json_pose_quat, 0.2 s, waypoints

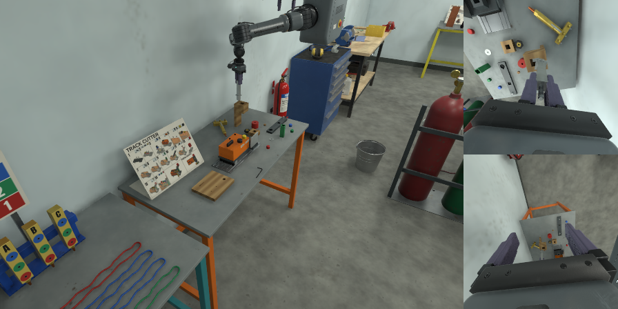R 340 -219 728, 0 0 -100, -100 0 0, 94. L 424 273 339, 1 0 -100, 93 -36 1, 20. Base. Camera -602 1913 1079, 46 -68 -57, -84 -55 -1
{"right": {"position": [0.340, -0.219, 0.728], "rotation": [0.001, -0.706, 0.708, 0.000], "gripper": 0.094}, "left": {"position": [0.424, 0.273, 0.339], "rotation": [0.002, 0.823, 0.568, 0.002], "gripper": 0.020}, "base": [0.000, 0.000, 0.000]}

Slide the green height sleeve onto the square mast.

{"right": {"position": [0.340, -0.218, 0.728], "rotation": [0.001, -0.706, 0.708, -0.001]}, "left": {"position": [0.388, 0.315, 0.333], "rotation": [-0.003, 0.803, 0.596, -0.002], "gripper": 0.000}}
